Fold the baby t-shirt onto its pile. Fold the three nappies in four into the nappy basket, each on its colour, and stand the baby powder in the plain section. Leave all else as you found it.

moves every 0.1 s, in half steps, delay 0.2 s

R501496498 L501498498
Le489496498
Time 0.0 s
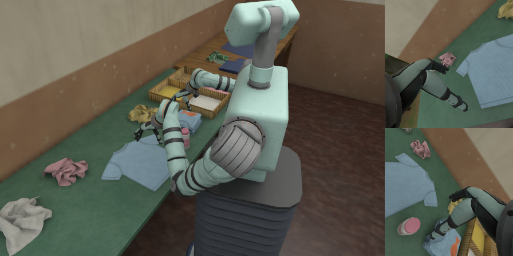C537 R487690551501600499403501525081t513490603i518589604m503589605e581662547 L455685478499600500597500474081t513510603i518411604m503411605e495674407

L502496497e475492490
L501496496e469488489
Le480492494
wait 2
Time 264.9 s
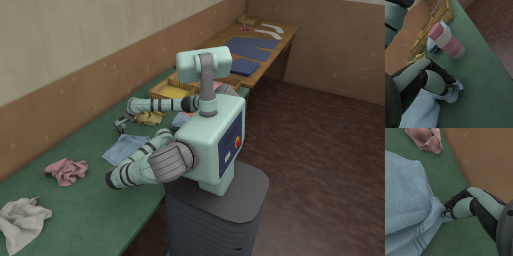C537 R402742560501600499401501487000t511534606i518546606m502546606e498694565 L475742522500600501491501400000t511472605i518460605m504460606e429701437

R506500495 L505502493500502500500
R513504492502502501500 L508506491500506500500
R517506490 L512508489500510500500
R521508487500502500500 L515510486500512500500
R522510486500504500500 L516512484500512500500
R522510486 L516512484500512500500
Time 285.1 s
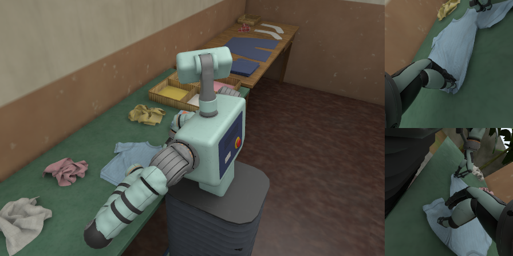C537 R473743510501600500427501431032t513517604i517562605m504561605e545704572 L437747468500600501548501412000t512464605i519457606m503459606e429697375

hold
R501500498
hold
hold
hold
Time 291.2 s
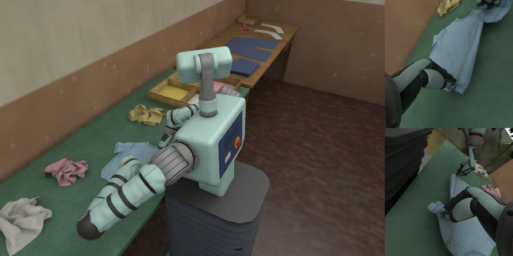C537 R470738512513599493428505430000t513529605i518541605m503542605e538698577 L435742470508600495550492414000t512464605i519457606m503459606e424691379

R477472513496498492500 L488486507497498493500t505466483
R469470517493498488500 L485486507496498492500
R465472520493498488500 L485486507494498491500
R465478520492498490500 L487488508495498489500
R465484520492500490500 L485490507497498491500
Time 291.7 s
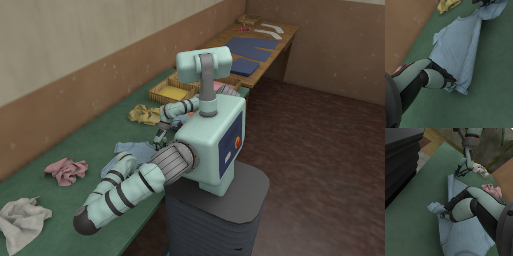C537 R464733515521597490430508429000t513529605i518542605m503542605e531693579 L432740471514599492551486415000t512464605i519456606m503459606e421689381

R462490520493500488500 L484492509496498492500
R460494523495498489500 L482496509496498492500
R459496525494498491500e461500490 L480496511496498492500
R460496523492500490500 L480496511494498491500
R460498523493500488500 L482498509494498491500
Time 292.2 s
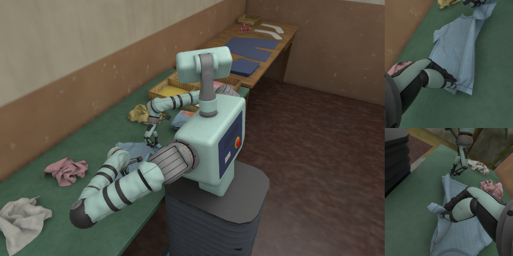C537 R453730521532593484432510427000t513529605i518542605m503542605e520689579 L427739474523597488551478417000t512464605i519457606m503459606e418685385

R459504525495500489500 L482500509496498492500
R458512522495500489500 L482504509496498492500
R461518522493498488500 L483508510494498491500
R464524521493498488500 L484510509494498491500
R469528517493500488500 L487512505494498491500
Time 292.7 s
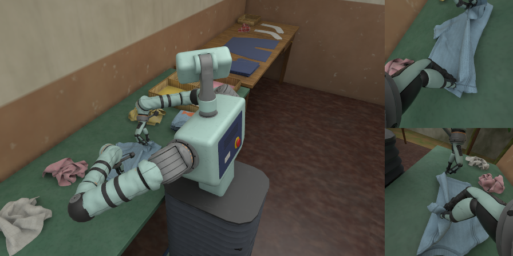C537 R442732528542588478434513426000t513529605i518541605m503542605e509688576 L422739477531593483550469419000t512464605i519457606m503459606e415684390

R474530514493500488500 L491512506494498491500
R478536511492498487500 L491516506494498491500
R484540509492498487500 L492520504492498490500
R491534506495500489500 L496516502494498491500
R495524504497500493500 L499510502496498495500
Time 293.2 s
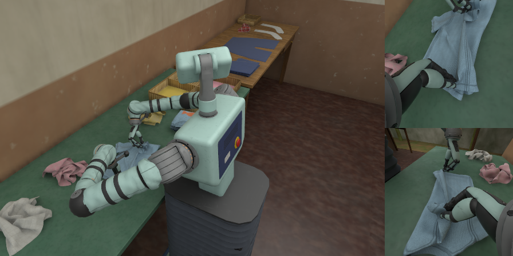C537 R434741532554579471437515424000t513529605i518541605m503542605e496690567 L418744478541589478548459422000t512464605i519457606m503459606e414684395

R500510500 L502504501
hold
hold
hold
hold
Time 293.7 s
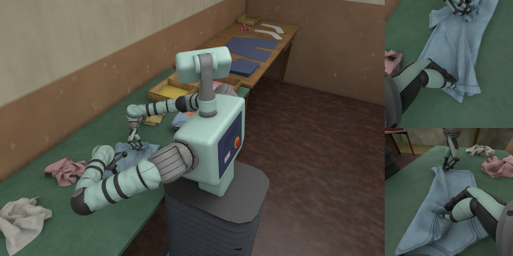C537 R433746532557576470438516423000t513529605i518541605m503542605e491691562 L418747479544587476547455424000t512464605i519457606m503459606e414686397

hold
R508496498502500501500 L505496496
R512494496 L508494496502500501500
R516492494502500504500 L512494493501500503500
R519492494503500507500 L513494492501500503500
R522492493504500508500 L513494492502500504500
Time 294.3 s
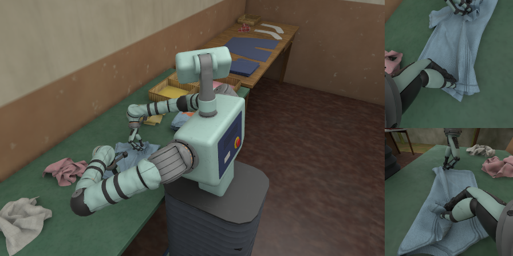C537 R434745532557577471438516423000t513529605i518541605m503542605e493692563 L419746478543587477547456424000t512464605i519457606m503459606e414686397

R518490491504500508500 L513494492
R515492493 L510494492502500501500
R509494497501500503500 L506496495
R506496499
hold
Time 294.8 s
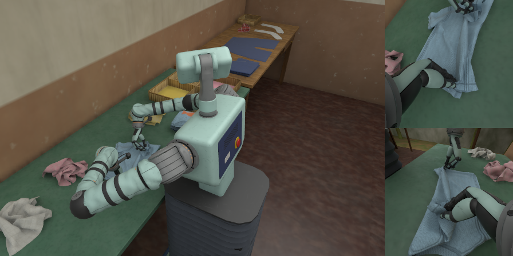C537 R438744530552581473437515424000t513529605i518541605m503542605e500693568 L422745476541588478548458423000t512464605i519457606m503459606e415685394

R503496499
hold
Lt505467483i496522488m502512493
Rt502524490i498488494m501497497 Lt503477490i498514493m501505496
Rt501505497i500504500m500509500 Lt501499498i499498499m501492500
Rt500491499i500516500m500512500 Lt501513500i500487500m501488500
Rt499488499i498517500m500516500 Lt503514499i502485500m501485499
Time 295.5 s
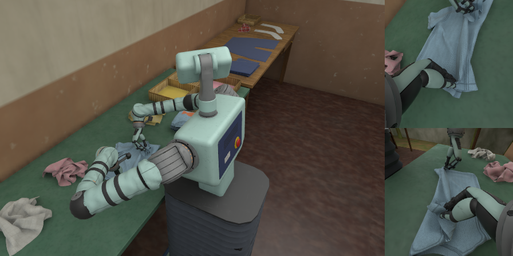C537 R439744530552581473437515424000t513530605i520542605m503543605e501693568 L422745476541588478548458423000t511463605i517455606m503458606e415685394

Rt499485500i498518499m500513500 Lt502518499i501486499m501488499
Rt500493500i499508499m500507500 Lt500510499i500494499m500493499
Rt500498500i499502500 Lt500504500i500499500m500498500
Li500501500
hold
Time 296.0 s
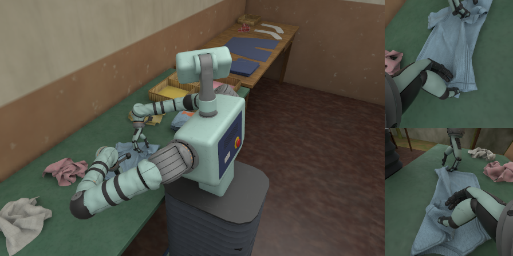C537 R439744530552581473437515424030t513518604i518561605m503560605e501693568 L422746476541588478548458423026t513480604i518441605m504441605e415685393

Ri500499500 Li500501500
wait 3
R499484502504500505500 L502484501504504505500
R495470504507500512500 L501472503508506510500
R493460503508500517500 L499464502511508512500
R494458501511500520500 L500462500513510513500
R497468501511502520500 L503472499513514516500
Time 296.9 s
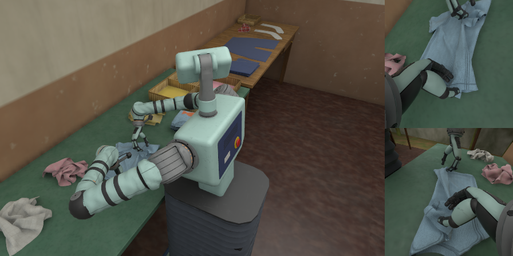C537 R438741531548584475436514424029t513518604i517560605m503560605e502691570 L421743477538590480548462421025t513479604i518442605m504442605e415684393

R501482498509500518500 L504484498511518515500
R505490496509500516500 L509490497513520513500
R509492494509500516500 L513492495513522513500
R514494490509500516500 L518492491511522512500
R515494489509500516500 L524492490511522512500
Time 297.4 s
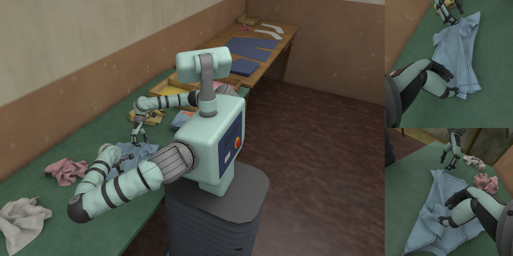C537 R436735531532593484434510426029t513518604i517560605m503560605e507690574 L422737477522597487540479411025t513479604i518442605m504442605e416683387

R519494486507500515500 L527492489513522513500
R523496484507500515500 L529494486513522513500
R528496483509500516500 L534496482511522512500
R530494481507500515500 L535496480511520512500
R526494484505500511500 L533496484509516508500
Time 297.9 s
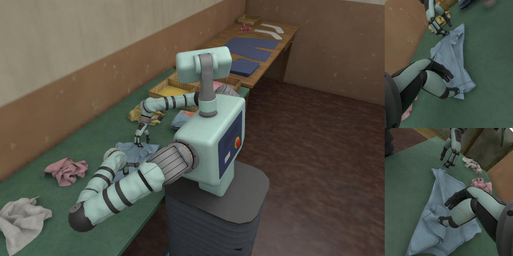C537 R440734528518598491433506426029t513518604i517560605m503560605e515691576 L427735475507600495521493403025t513479604i518442605m504442605e419684381

R519496486504498508500 L523498487505512506500
R512498493 L512500493
hold
L503498499500500500500
L503496499
